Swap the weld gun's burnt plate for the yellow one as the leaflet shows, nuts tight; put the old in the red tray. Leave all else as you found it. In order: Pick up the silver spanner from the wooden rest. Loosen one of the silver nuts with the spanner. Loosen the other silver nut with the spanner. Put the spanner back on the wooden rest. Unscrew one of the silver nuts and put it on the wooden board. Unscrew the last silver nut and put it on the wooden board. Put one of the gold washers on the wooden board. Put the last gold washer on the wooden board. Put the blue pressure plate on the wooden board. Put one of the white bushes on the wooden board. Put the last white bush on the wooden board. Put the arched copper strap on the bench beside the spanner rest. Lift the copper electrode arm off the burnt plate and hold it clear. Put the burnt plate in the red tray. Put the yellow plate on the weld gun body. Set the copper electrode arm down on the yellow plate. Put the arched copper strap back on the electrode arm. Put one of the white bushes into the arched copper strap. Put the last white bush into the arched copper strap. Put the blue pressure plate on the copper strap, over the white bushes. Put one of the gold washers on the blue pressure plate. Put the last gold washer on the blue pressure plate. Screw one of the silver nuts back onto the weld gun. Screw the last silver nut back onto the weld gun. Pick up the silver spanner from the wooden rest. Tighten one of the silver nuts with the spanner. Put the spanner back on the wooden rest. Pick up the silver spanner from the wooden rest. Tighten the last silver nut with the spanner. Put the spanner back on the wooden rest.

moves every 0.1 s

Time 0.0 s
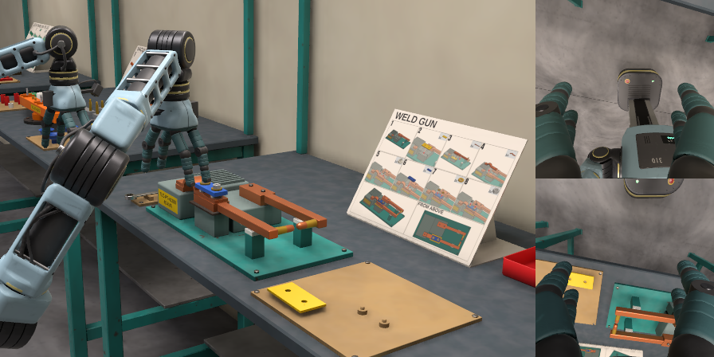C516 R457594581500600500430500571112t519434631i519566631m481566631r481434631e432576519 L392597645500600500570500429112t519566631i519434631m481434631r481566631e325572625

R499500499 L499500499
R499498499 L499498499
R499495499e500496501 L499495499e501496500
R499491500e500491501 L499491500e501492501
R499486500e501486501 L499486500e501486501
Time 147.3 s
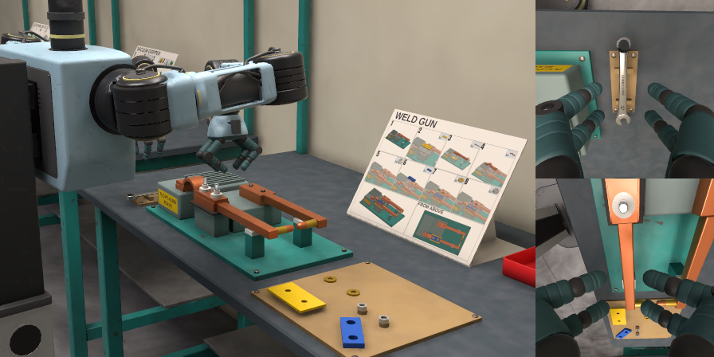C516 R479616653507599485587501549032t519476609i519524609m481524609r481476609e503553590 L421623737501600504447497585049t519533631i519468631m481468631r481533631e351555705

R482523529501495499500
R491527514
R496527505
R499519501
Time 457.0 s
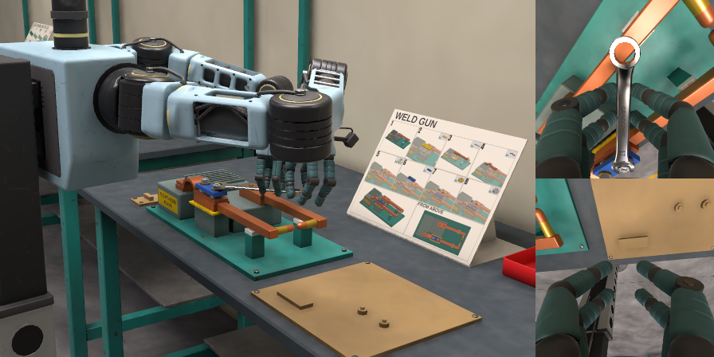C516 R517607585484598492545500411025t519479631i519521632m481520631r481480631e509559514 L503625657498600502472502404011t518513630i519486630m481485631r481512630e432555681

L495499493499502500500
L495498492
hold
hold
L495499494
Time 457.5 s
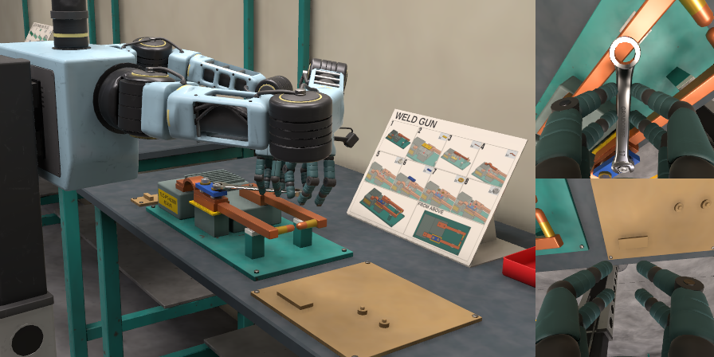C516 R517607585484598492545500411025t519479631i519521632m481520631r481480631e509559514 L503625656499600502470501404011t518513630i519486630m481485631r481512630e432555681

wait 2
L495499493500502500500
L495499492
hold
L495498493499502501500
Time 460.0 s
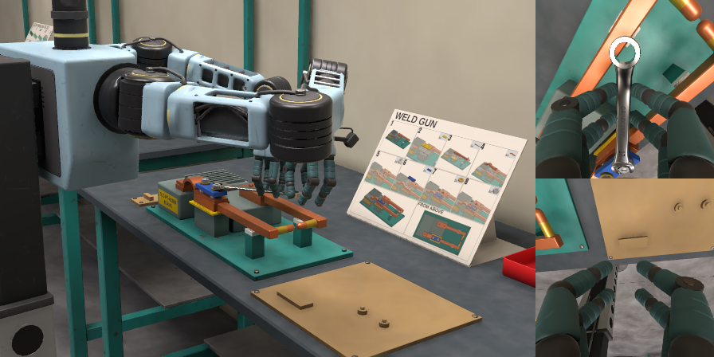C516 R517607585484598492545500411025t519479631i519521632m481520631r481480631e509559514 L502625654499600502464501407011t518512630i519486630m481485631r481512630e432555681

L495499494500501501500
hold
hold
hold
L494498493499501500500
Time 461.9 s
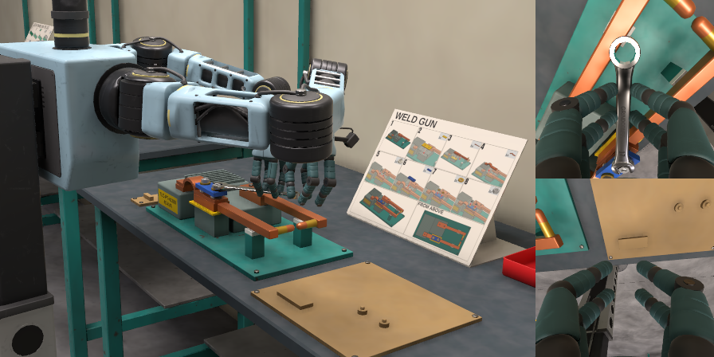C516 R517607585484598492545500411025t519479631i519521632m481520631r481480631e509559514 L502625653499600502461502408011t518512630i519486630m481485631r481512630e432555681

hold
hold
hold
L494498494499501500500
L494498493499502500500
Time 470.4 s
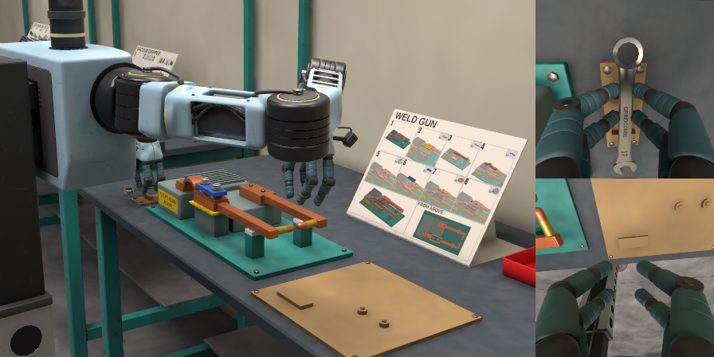C516 R517606585484598492545500411025t519479631i519521632m481520631r481480631e509559515 L421648737497600509447491584011t519515630i519488630m481487630r481515631e358558707

L501498499
hold
hold
L500499499
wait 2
L499504498499500499500
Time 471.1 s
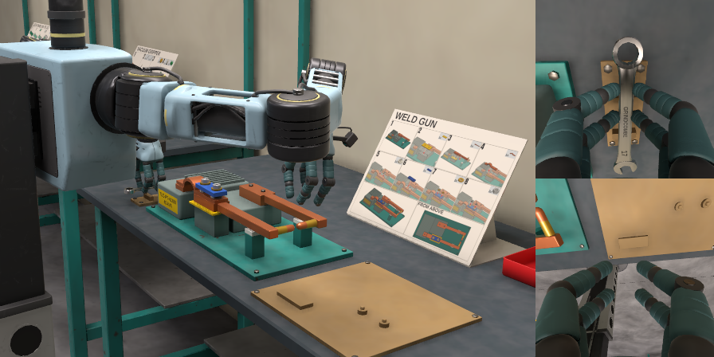C516 R517606585484598492545500411025t519479631i519521632m481520631r481480631e509559515 L421647737497600509447491584011t519515630i519488630m481487630r481515631e358558707

L498508498t500483493m500526486r500470482
L498511498498500498500
L498510499499500499500t500487495i500517493m500521490r500476488
L499506499t500496499i500506498m500508497r500492497
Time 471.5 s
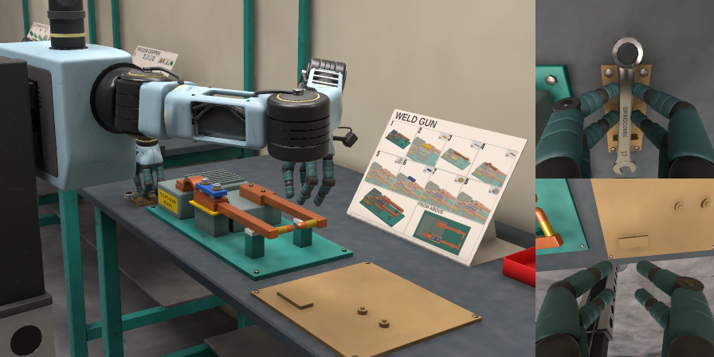C516 R517606585484598492545500411025t519479631i519521632m481520631r481480631e509559515 L421651736499600507447493584011t519515630i519488630m481487630r481514631e359559708

Lt500502500i500499499m500499499r500502500
Lt500504500i500498499m500498499r500504500
Lt500505500i500496499m500496499r500505500
Lt500506500i500493500m500494500r500507500
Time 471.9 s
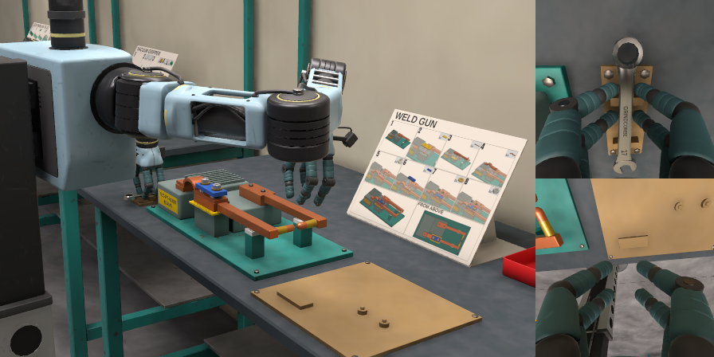C516 R517606585484598492545500411025t519479631i519521632m481520631r481480631e509559515 L421652736499600507447493584017t519518631i519485630m481484630r481518631e359560708

Lt500504500i500493501m500494501r500505500
Lt500502500r500503500
L499499500
L499492500
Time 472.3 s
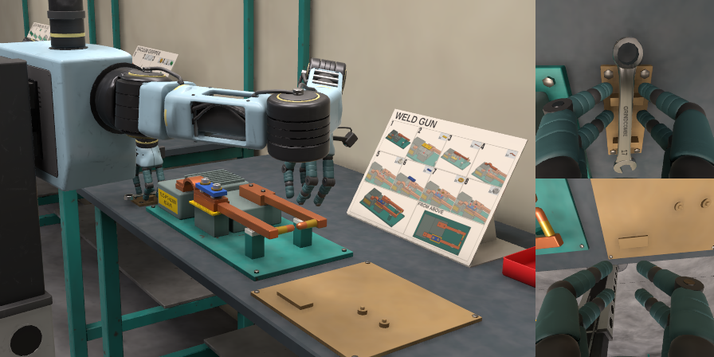C516 R517606585484598492545500411025t519479631i519521632m481520631r481480631e509559515 L421651736499600507447493584027t519522631i519479631m481479631r481523631e359560708

L498485499t500506500i500493500m500493500r500506499
L492482494498500499500
L484484490496500499500r500505500
L478489487494500499500
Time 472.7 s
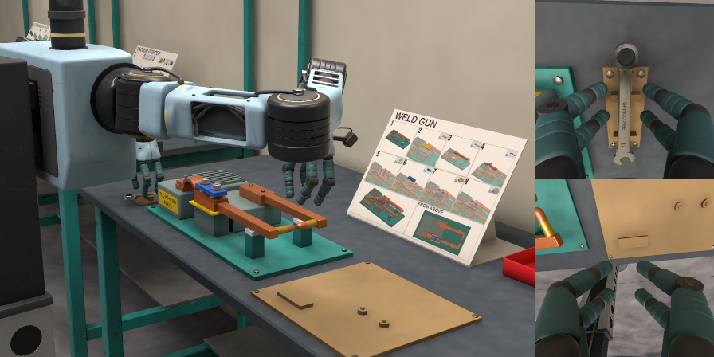C516 R517607585484598492545500411025t519479631i519521632m481520631r481480631e509559515 L419647735499600506447495584039t519528631i519473631m481473631r481527631e355559706

L476494487494500499500
L483497490
hold
L497499497
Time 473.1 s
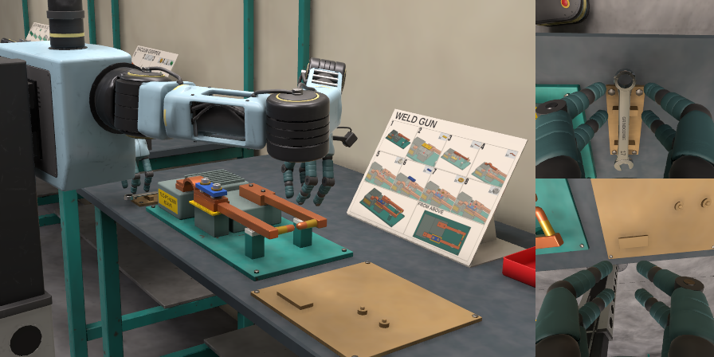C516 R517606585484598492545500411025t519479631i519521632m481520631r481480631e509559515 L413645732500600501447500585040t519528631i519472631m481472631r481529631e348559704

hold
hold
hold
hold
hold
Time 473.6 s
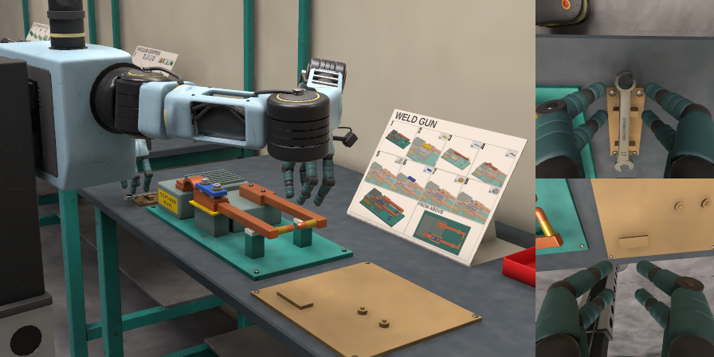C516 R517606585484598492545500411025t519479631i519521632m481520631r481480631e509559515 L413645731500600500447500585040t519528631i519472631m481472631r481529631e348559704

L499500500
hold
hold
L499499499
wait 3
L499507499498501499500
L500513499497501499500
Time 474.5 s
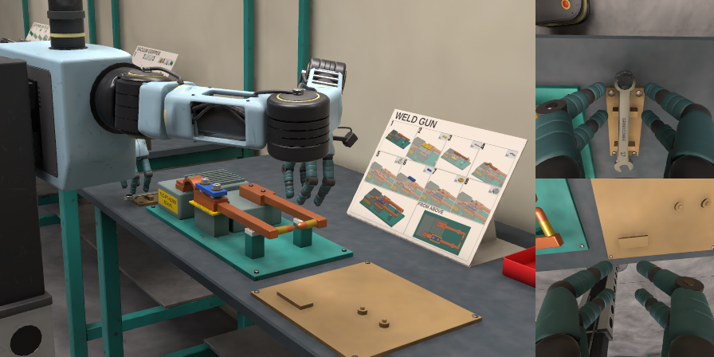C516 R517606585484598492545500411025t519479631i519521632m481520631r481480631e509559515 L413646732500600500447500585040t519528631i519472631m481472631r481529631e348559704

L500517499
L499516499
L499510499500500499500
hold
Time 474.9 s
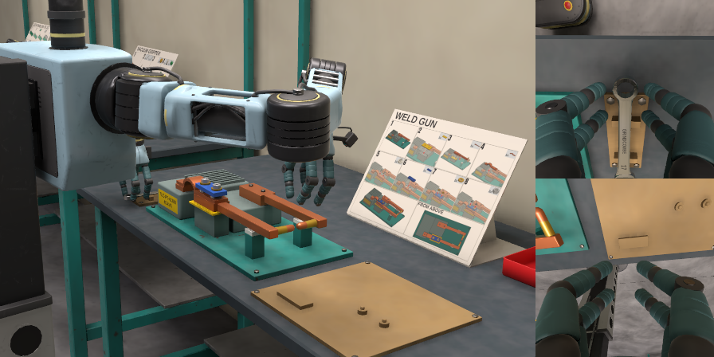C516 R517606585484598492545500411025t519479631i519521632m481520631r481480631e509559515 L413651731501600497447503585040t519528631i519472631m481472631r481529631e350560705

hold
hold
hold
Lt500496500i500504500m500505500r500495500
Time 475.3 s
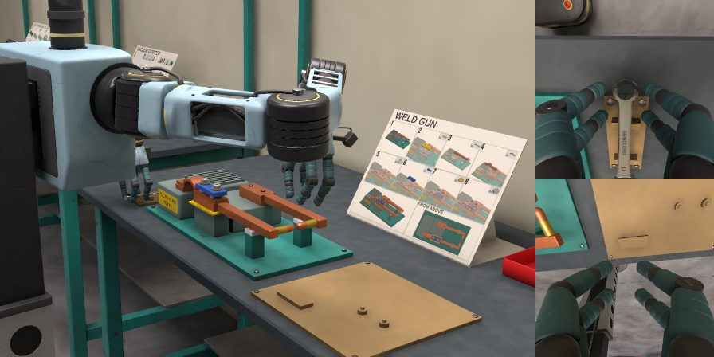C516 R517606585484598492545500411025t519479631i519521632m481520631r481480631e509559515 L413651731502600498447503585040t519528631i519472631m481472631r481528631e350560705

hold
Lt500496500i500504500r500495500
Lt500496500i500504500m500504500r500495500
Lt500496500i500504500m500504500r500495500
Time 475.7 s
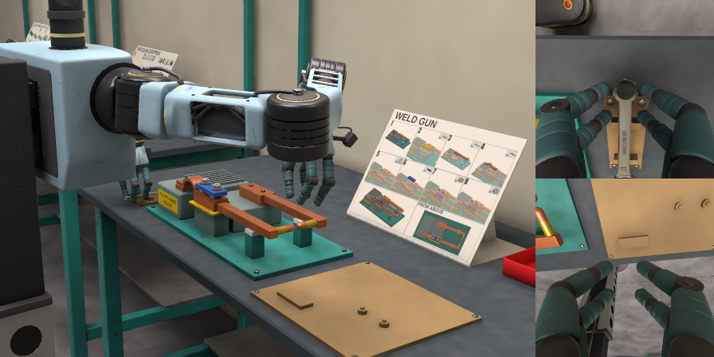C516 R517606585484598492545500411025t519479631i519521632m481520631r481480631e509559515 L413651731502600498447503585030t519523631i519477631m481477631r481522631e350560705

Lt500496500i500504500m500504500r500495500
Lt500496500i500504500m500504500r500495500
Lt500496500i500504500m500504500r500495500
Lt500496500i500504500m500504500r500495500
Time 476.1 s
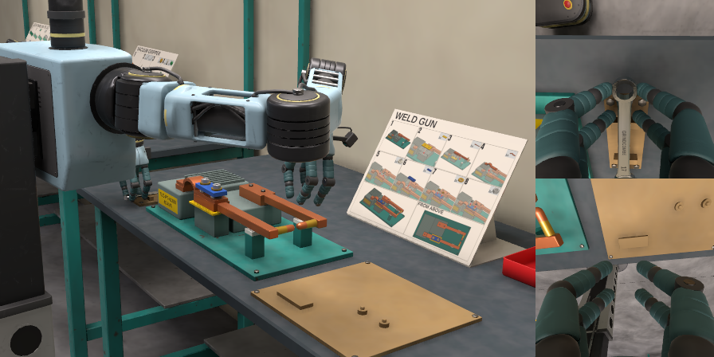C516 R517606585484598492545500411025t519479631i519521632m481520631r481480631e509559515 L413651731502600498447503585022t519519631i519480631m481482631r481517631e350560705

Lt500501500i500499500m500504500r500495500
Lm500504500r500495500
Lm500504500r500499500
Lt500496499i500507498m500505498r500494497
Lt500488496i500518494m500516493r500483492
Lt500482493i500527488m500525487r500473486
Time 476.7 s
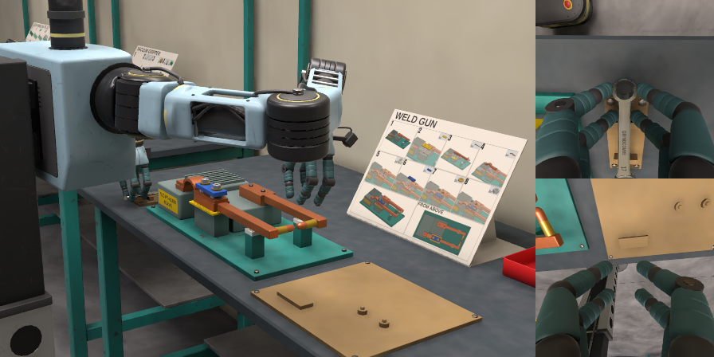C516 R517606585484598492545500411025t519479631i519521632m481520631r481480631e509559515 L413651731502600498447503585020t519518630i519481630m481485631r481514631e350560705

Lt500482493i500528487m500527486r500472485
Lt500483493m500526486
L500497499
L500495499
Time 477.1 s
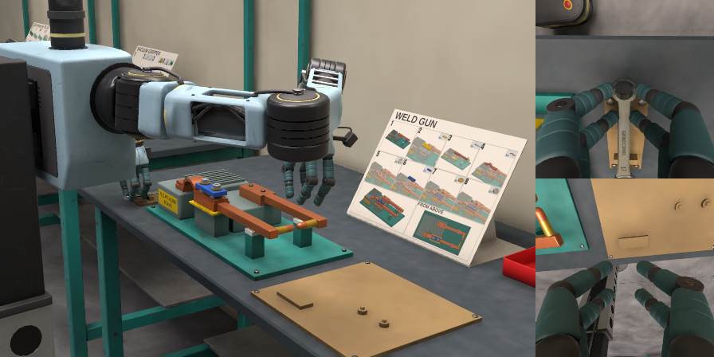C516 R517606585484598492545500411025t519479631i519521632m481520631r481480631e509559515 L413651731501600498447503585018t519517630i519482630m481486630r481513631e350560705

L500492499
L499491499
L499493499
hold
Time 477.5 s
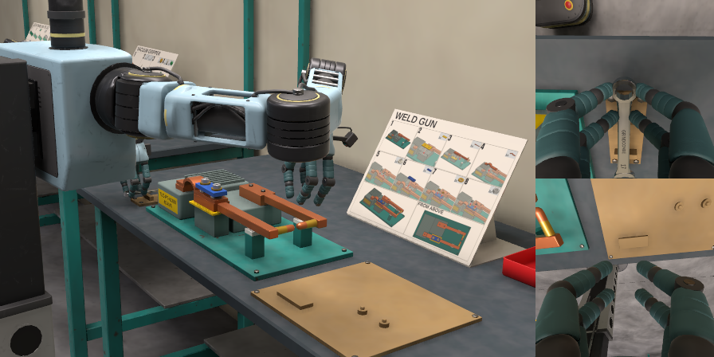C516 R517606585484598492545500411025t519479631i519521632m481520631r481480631e509559515 L413649731501600498447503585018t519517630i519482630m481486630r481513631e349560704

hold
L500498499
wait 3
L499488499
L499475499
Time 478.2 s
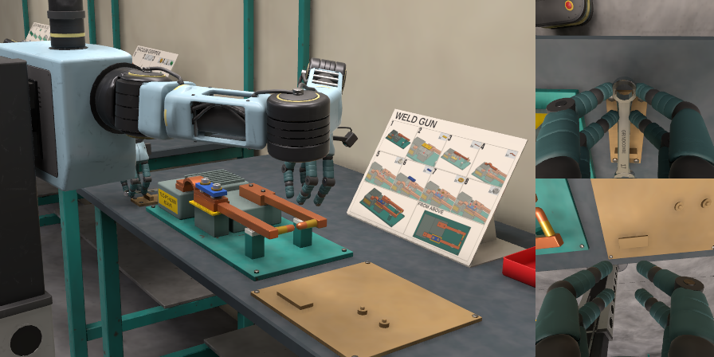C516 R517606585484598492545500411025t519479631i519521632m481520631r481480631e509559515 L413648731501600497447503585018t519517630i519482630m481486630r481513631e349560704

L500456499
L501442499500502499500
L506433498500511500500t500483493i500528486m500517491r500480488
L512432497500523500500
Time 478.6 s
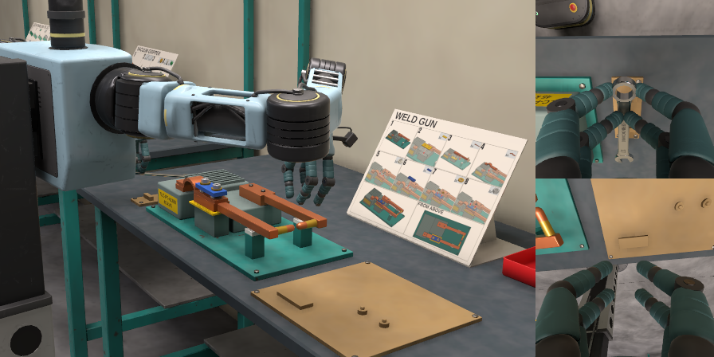C516 R517606585484598492545500411025t519479631i519521632m481520631r481480631e509559515 L413632731502600498450503587018t519517630i519482630m481491628r481507629e344558702

L522444497501538500500e515487506
L529460496501550500500e524485510
L533475496501557499500
L534485496501560499500
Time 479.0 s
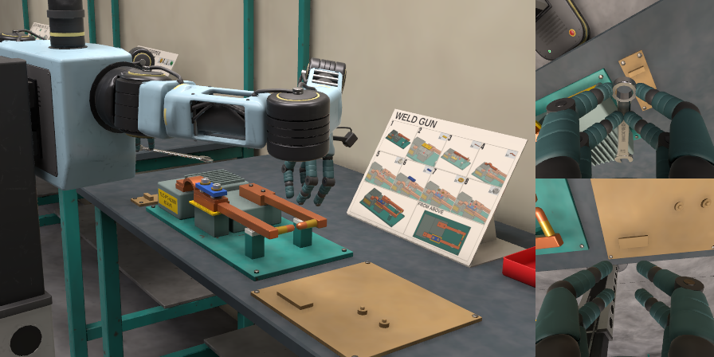C516 R517607585484598492545500411025t519479631i519521632m481520631r481480631e509559515 L422617730501600498498502600018t518517630i519482630m481491629r481507629e350554705

L534492496501560499500
L534496495500561499500
L534498495500561498500
L534499496500560498500e534494507
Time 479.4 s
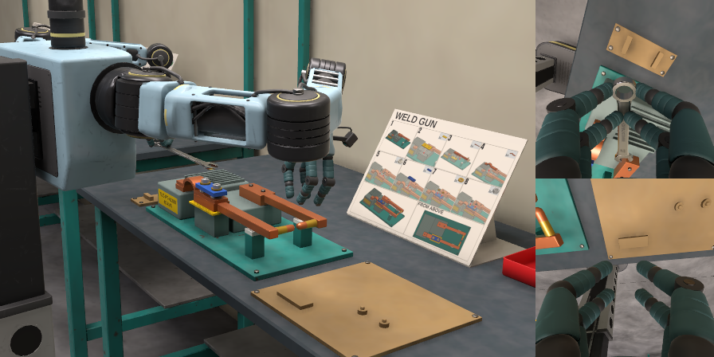C516 R517606585484598492545500411025t519479631i519521632m481520631r481480631e509559515 L433615729499600497563502578018t518517630i519482630m481491629r481507629e360552708

L534502496500556498500m500516492e533493505
L533506496500550498500
L529512496500537498500
L525517496500525499500
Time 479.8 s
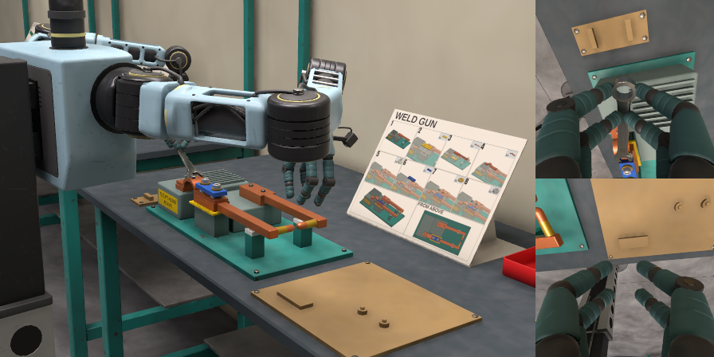C516 R517607585484598492545500411025t519479631i519521632m481520631r481480631e509559515 L444617728499600497595502530018t518516630i519482630m481491629r481507629e371550709

L520520497500513499500
L515520498
L509515499
L504508499
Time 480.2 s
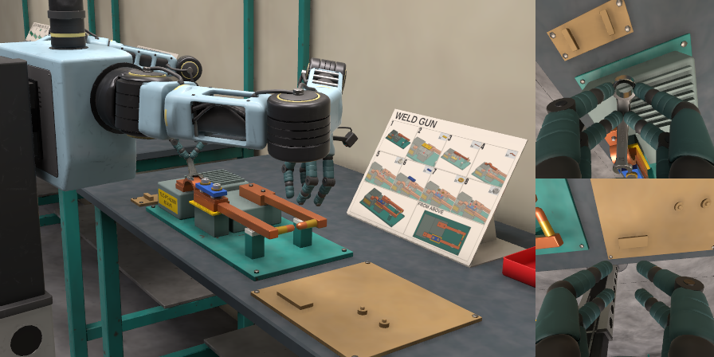C516 R517606585484598492545500411025t519479631i519521632m481520631r481480631e509559515 L450623727499600495598502518019t519517630i519482631m481490629r481507628e378552710

hold
Li500529484r500480487
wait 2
L500501499t500491497i500516494m500508497r500489495
Lt500499500i500500501m500500501r500499500
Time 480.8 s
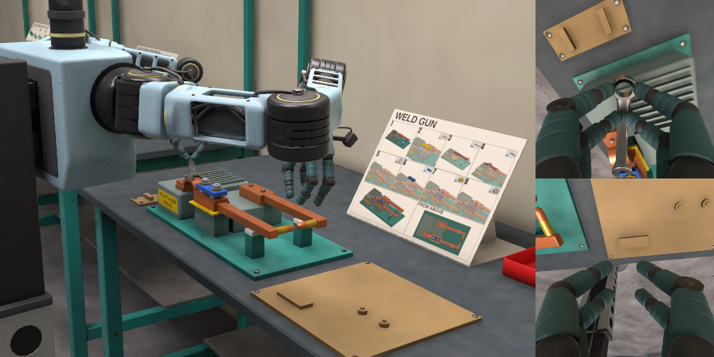C516 R517606585484598492545500411025t519479631i519521632m481520631r481480631e509559515 L451623727500600496598501518019t519517630i519482631m481490629r481507628e378552710

L500501499505500501500t500499500i500501500m500500501r500499500
L500501499511500502500t500499500i500501500m500501500r500500499
L499501498516500503500i500502499m500497500r500505501
L499502497520501504500m500495501r500509502
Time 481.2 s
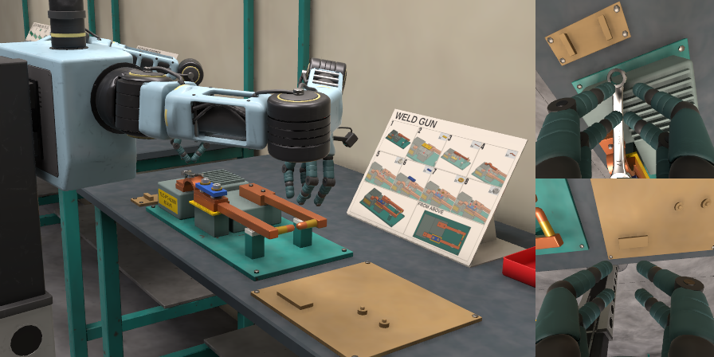C516 R517606585484598492545500411025t519479631i519521632m481520631r481480631e509559515 L451624728498600505598501519018t519516630i519482631m481490629r481507628e379552709

L499503496521501504500i500501500m500494501r500509502
L499504497522501504500t500501501r500507502
L500504497523501504500m500497501
L500504498523502504500m500498501
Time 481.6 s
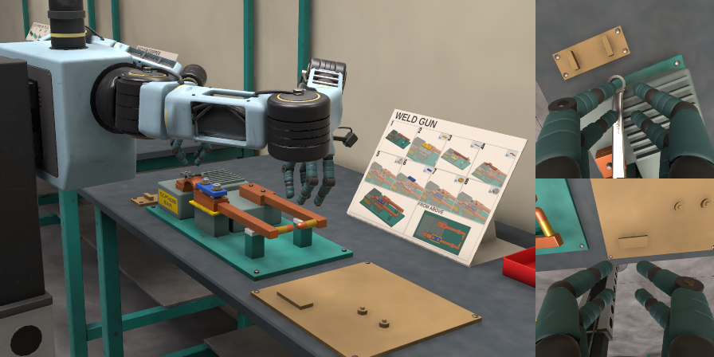C516 R517606585484598492545500411025t519479631i519521632m481520631r481480631e509559515 L451625727494595530598501518018t519517631i519483631m481484630r481516631e381550709

L500504498522502504500
L499503498520502503500r500501500e519495497
L499502498516501502500
hold
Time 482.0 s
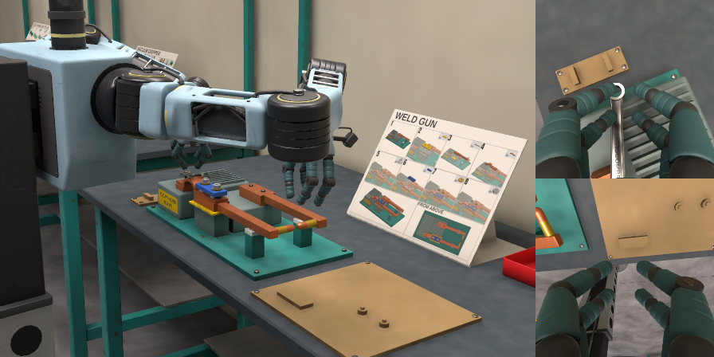C516 R517607585484598492545500411025t519479631i519521632m481520631r481480631e509559515 L451627727491586551599501516018t519517631i519483631m481483631r481517631e386549709

L499500500505500501500
hold
L499500500t500494500i500505500m500505500r500496500
hold
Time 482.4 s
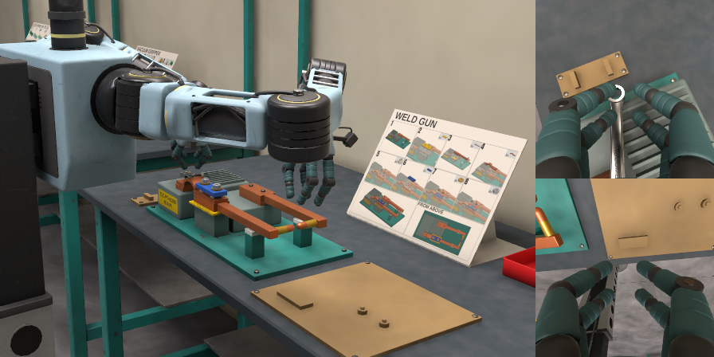C516 R517606585484598492545500411025t519479631i519521632m481520631r481480631e509559515 L451627728490583555599501516017t519516631i519484631m481484631r481516631e387549708

Lt500494500m500505500r500496500
Lt500494500i500505500m500505500r500496500
Lt500494500i500505500m500505500r500496500
Lt500494500m500505500r500496500
